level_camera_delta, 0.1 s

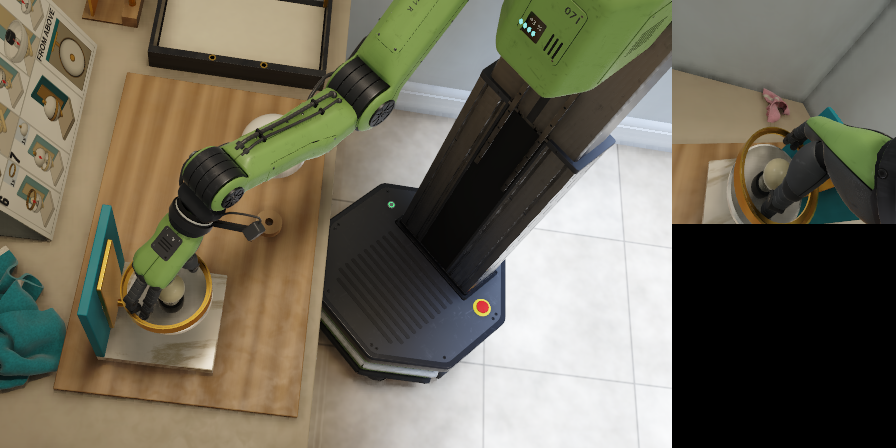R -77 1166 409, 0 100 0, -69 0 -73, 88, tips 16 1 127, 24 105 125, 6 104 125, -10 40 66. Base. Camera 1357, 14 90 41, 99 -15 0

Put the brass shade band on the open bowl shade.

R500509500500500500508t503456479i502515492m498533487r500500500 B500500500
